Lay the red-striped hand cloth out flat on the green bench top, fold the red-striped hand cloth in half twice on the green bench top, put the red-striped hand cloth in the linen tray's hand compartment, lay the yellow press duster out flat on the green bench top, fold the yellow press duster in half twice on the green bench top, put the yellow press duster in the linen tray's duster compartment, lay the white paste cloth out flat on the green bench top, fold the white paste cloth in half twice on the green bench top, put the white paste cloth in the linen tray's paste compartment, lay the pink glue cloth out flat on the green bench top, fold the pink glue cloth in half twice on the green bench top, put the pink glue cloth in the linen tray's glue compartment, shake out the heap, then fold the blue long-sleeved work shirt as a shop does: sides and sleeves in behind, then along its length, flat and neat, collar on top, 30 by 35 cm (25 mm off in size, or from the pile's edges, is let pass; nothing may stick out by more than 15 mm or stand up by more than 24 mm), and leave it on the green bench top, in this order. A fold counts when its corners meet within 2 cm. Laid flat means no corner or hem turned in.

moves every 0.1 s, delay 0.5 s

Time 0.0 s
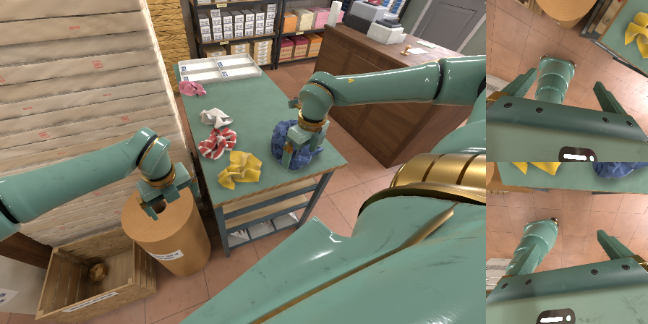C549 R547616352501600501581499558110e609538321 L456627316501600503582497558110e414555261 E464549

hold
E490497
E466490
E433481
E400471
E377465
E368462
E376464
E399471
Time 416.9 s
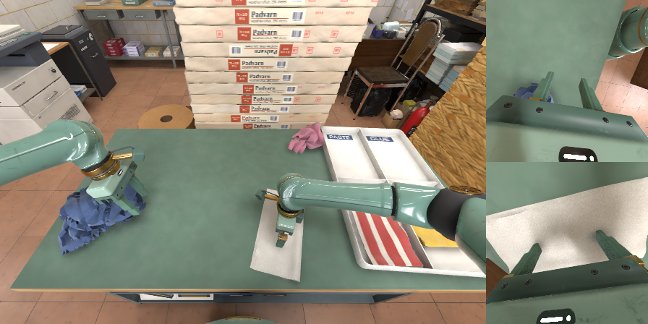C548 R537659318500600501519499598105e599579290 L437620320527596489498489401050e377558266 E500548

R515502492
R516502492
R516502492
R516502492500500500500
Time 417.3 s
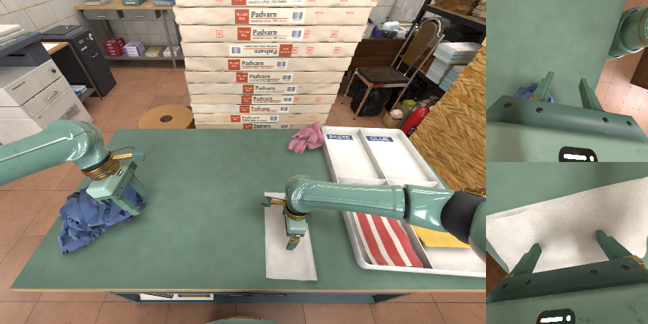C548 R541659316499600501502499600105e602578288 L437620320527596489498489401050e377558266 E500548

R515502491
R513502491
R511502492
R511502492
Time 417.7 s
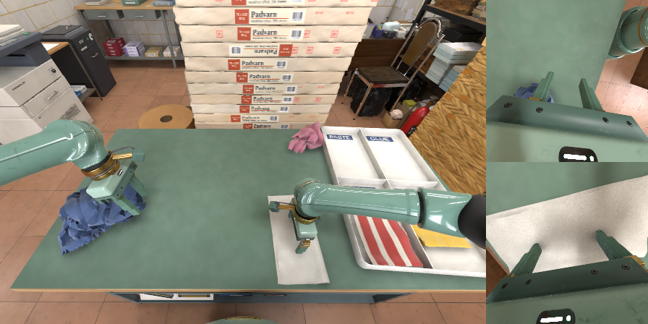C548 R547659313500600501497499600105e607577285 L437620320527596489498489401050e377558266 E500548

R510502492
R510502492500501500500
R509502492
R506503491
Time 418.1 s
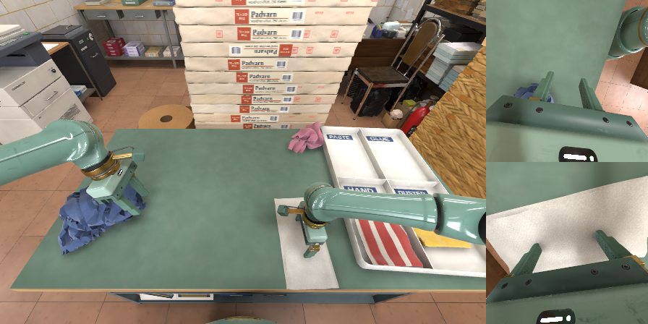C548 R552659310499600501497499600105e612576282 L436620320527596489498489401050e377558266 E500548

R504503491
R503502492
R503502492
R503503492
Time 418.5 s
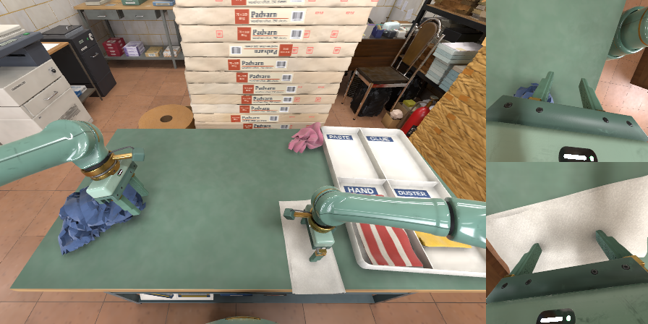C548 R556659308499600501498499600105e616575279 L437620320527596489498489401050e377557266 E500548

R503503492
R502503494
hold
hold
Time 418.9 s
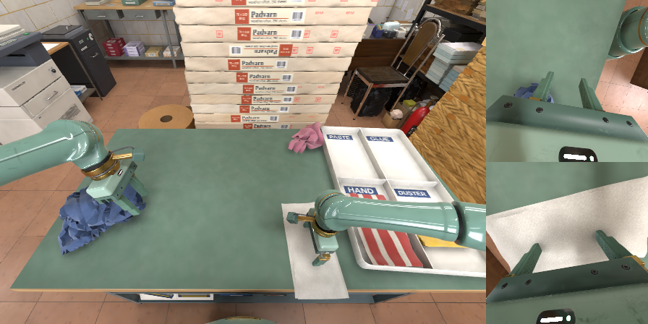C548 R557659305499600501498499600105e617575277 L437620320527596489498489401050e377558266 E500548

R501497497501501500497
R501490497502501501494
R501485499503501501500
R501485498503501501493
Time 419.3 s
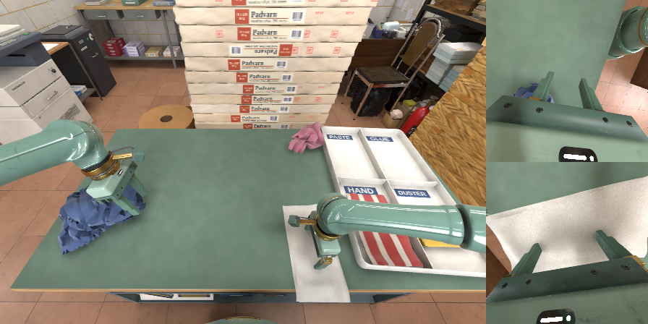C548 R558659303499600501499499600105e619574276 L437620320527596489498490401050e377558267 E500548

R500488489507501501500
R500491480512500502492
R500493474515499502500
R500493474516499502493
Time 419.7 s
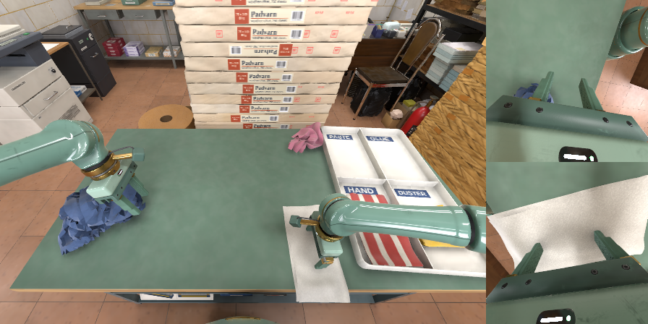C548 R558656302498600504500496600099e620573275 L436620320527596489498489401050e377557266 E500548

R500493475516499503500
R500493476515499503492
R500492475515499502500
R499493475515499502496
